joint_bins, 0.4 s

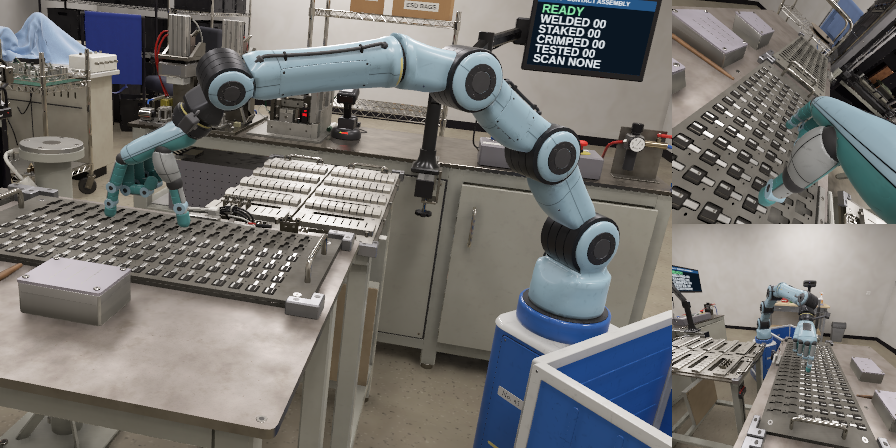R joints -78 38 10 51 -23 51 41, 491 874 916, 0 0 -100, 69 73 0, 76, tips 18 -8 148, 18 119 149, 8 52 88, -12 48 78, -25 46 71. Camera -504 1209 1268, 76 -56 -32, -56 -82 9

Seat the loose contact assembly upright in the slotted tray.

122 116 129 133 104 159 184 113 128 137 128 128 117 128 128 128 128 128 128 128 128 128 128
